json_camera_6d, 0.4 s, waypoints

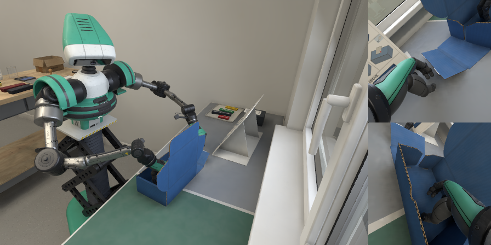R -92 265 1032, -3 90 44, 98 -7 21, 54, tips 14 11 124, 23 79 125, 6 80 125, -10 40 66, -21 39 59. L 63 141 1289, -10 94 32, -68 -30 67, 19, tips 15 -30 124, 24 -63 125, 6 -64 125, -10 -41 66, -21 -39 60. Base. Camera 710, 3 -90 -44
{"right": {"position": [-0.092, 0.265, 1.032], "rotation": [-0.218, -0.431, 0.876, 0.975, -0.070, 0.209], "gripper": 0.054, "thumb": [0.014, 0.011, 0.124], "index": [0.023, 0.079, 0.125], "middle": [0.006, 0.080, 0.125], "ring": [-0.010, 0.040, 0.066], "little": [-0.021, 0.039, 0.059]}, "left": {"position": [0.063, 0.141, 1.289], "rotation": [-0.726, 0.148, -0.671, -0.680, -0.297, 0.670], "gripper": 0.019, "thumb": [0.015, -0.030, 0.124], "index": [0.024, -0.063, 0.125], "middle": [0.006, -0.064, 0.125], "ring": [-0.010, -0.041, 0.066], "little": [-0.021, -0.039, 0.060]}, "base": [0.000, 0.000, 0.000]}

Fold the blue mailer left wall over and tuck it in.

{"right": {"position": [-0.095, 0.284, 1.040], "rotation": [-0.219, -0.430, 0.876, 0.975, -0.065, 0.212], "gripper": 0.050, "thumb": [0.016, 0.016, 0.125], "index": [0.023, 0.081, 0.126], "middle": [0.007, 0.080, 0.126], "ring": [-0.010, 0.040, 0.066], "little": [-0.022, 0.039, 0.059]}, "left": {"position": [0.065, 0.143, 1.289], "rotation": [-0.726, 0.148, -0.672, -0.680, -0.297, 0.670], "gripper": 0.021, "thumb": [0.015, -0.029, 0.124], "index": [0.024, -0.065, 0.125], "middle": [0.006, -0.065, 0.125], "ring": [-0.010, -0.040, 0.066], "little": [-0.020, -0.039, 0.060]}, "base": [0.000, 0.000, 0.000]}
